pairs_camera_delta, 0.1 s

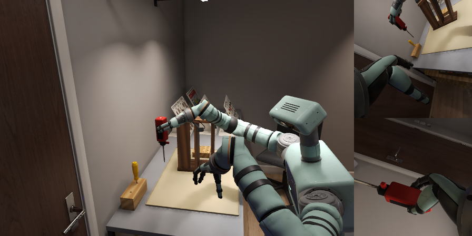R -63 50 1136, -75 36 56, -56 12 -82, 35, tips -2 15 102, 19 61 106, 5 65 106. L 102 224 818, 1 94 34, 61 26 -75, 81, tips 12 11 103, 18 -87 105, 4 -90 106. Base. Camera 821, -4 -95 -31

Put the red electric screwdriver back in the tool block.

R: position x=+1 y=+16 z=+5 rotation rx=+0.1 ry=+0.0 rz=+0.1 grip=-15 thumb thumb_x=+6 thumb_y=+20 thumb_z=-3 index index_x=-1 index_y=-12 index_z=-3 middle middle_x=-1 middle_y=-8 middle_z=-2 | L: position x=+1 y=+17 z=+6 rotation rx=+0.1 ry=+0.1 rz=-0.1 thumb thumb_x=+0 thumb_y=+0 thumb_z=+0 index index_x=+0 index_y=-2 index_z=+0 middle middle_x=+0 middle_y=+0 middle_z=+0 | base forward=+0 left=+0 turn_left=+0.0
